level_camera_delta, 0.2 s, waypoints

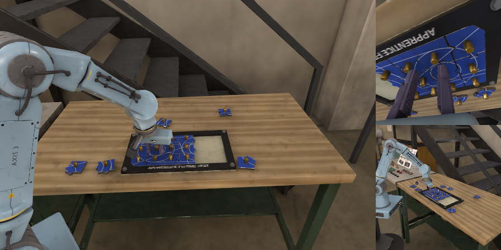R -142 528 642, 3 99 15, -99 0 17, 30. Base. Camera 594, -2 56 83, 100 3 0

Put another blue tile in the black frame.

R432500494493473501500 B500500500
